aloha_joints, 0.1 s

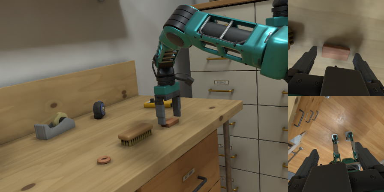R joints 109 3 -79 78 -73 104 -100, 406 56 216, 0 0 -100, 0 -100 0, 94. L joints -63 142 29 61 133 -68 47, 552 410 28, -1 0 -100, 71 -71 0, 94. Torso joints 155. Camera -437 601 327, 97 -10 -20, -13 -99 -11
[-1.102, 2.478, 0.509, 1.061, 2.315, -1.179, 0.823, 1.00, 1.902, 0.046, -1.386, 1.370, -1.276, 1.822, -1.749, 1.00, 0.155]

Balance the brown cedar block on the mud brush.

[-1.117, 2.476, 0.508, 1.068, 2.309, -1.156, 0.829, 1.00, 1.902, 0.046, -1.386, 1.370, -1.276, 1.822, -1.749, 1.00, 0.155]
